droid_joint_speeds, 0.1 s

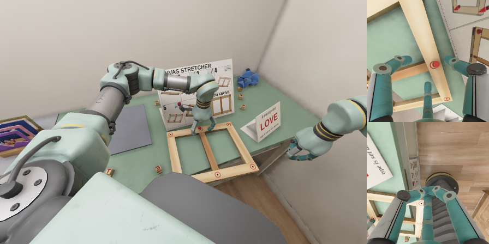R joints 91 44 -97 101 -119 97 10, 505 -224 945, 1 6 -100, -96 -29 -2, 0, tips 0 -6 146, 4 3 147, -5 3 147. L joints 86 33 -97 97 -125 98 84, 511 154 904, 0 0 -100, 66 75 0, 76, tips 0 47 147, 39 -23 147, -40 -23 147. Torso joints 388. Base. Head 27 48. Camera 97 34 1421, 59 30 -75, 45 -89 0

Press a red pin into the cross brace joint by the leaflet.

[-0.18, -0.49, 0.20, -0.30, 0.12, -0.18, 0.13, 0.66, 0.000, 0.000, 0.000, 0.000, 0.000, 0.000, 0.000, 0.000, 0.000, -0.11, 0.04, 0.20, -0.13, -0.09, 0.07, 0.83, 0.61, 0.000, -0.023, 0.000, -0.032, 0.013, 0.000, 0.031, 0.013, 0.000, 0.000, 0.000, 0.000, 0.00, 0.00, 0.00]
